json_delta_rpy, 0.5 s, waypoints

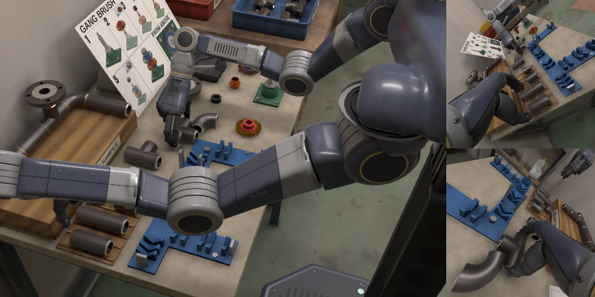R 546 -129 30, 0 0 -100, 0 100 0, 89, tips 15 -4 124, 23 100 125, 7 98 126, -10 43 56, -22 42 51. L 586 289 157, 0 0 -100, 0 100 0, 56, tips 15 -12 125, 23 -82 125, 6 -82 125, -10 -40 66, -22 -39 59. Base. Camera 145 749 880, 21 -69 -69, -95 -32 2

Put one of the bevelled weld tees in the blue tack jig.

{"right": {"position": {"x": 4.7, "y": 2.6, "z": 23.9}, "rotation": {"roll": 0.1, "pitch": -0.1, "yaw": -0.1}, "grip": 0.76, "thumb": {"thumb_x": 1.8, "thumb_y": 38.7, "thumb_z": -0.5}, "index": {"index_x": -0.9, "index_y": -21.9, "index_z": 2.0}, "middle": {"middle_x": -1.0, "middle_y": -17.6, "middle_z": -1.2}, "ring": {"ring_x": -0.1, "ring_y": 0.3, "ring_z": -0.2}, "little": {"little_x": 0.5, "little_y": -0.8, "little_z": -0.3}}, "left": {"position": {"x": -0.4, "y": 0.1, "z": 0.2}, "thumb": {"thumb_x": 0.1, "thumb_y": 0.3, "thumb_z": 0.2}, "index": {"index_x": 0.0, "index_y": 0.2, "index_z": 0.0}, "middle": {"middle_x": 0.0, "middle_y": -0.2, "middle_z": 0.0}, "ring": {"ring_x": 0.0, "ring_y": 0.0, "ring_z": 0.2}, "little": {"little_x": 0.2, "little_y": 0.0, "little_z": 0.0}}}
